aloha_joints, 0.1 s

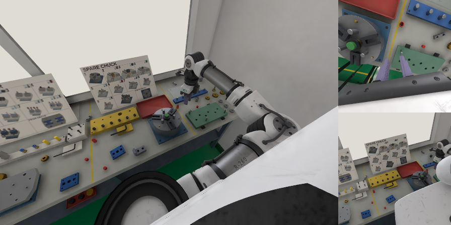R joints 91 95 -81 100 97 -98 -21, 622 -334 1003, 0 1 -100, 50 -87 -1, 28. Torso joints 650. Base. Head -26 49. Camera 240 -34 1439, 60 -29 -75, -44 -90 0
[1.596, 1.663, -1.406, 1.741, 1.699, -1.719, -0.362, 0.26, 0.650, 0.000, 0.000, 0.000, -0.450, 0.849]

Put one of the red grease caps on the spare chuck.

[1.576, 1.662, -1.427, 1.639, 1.668, -1.707, -0.318, 0.29, 0.653, 0.000, 0.000, 0.000, -0.450, 0.849]
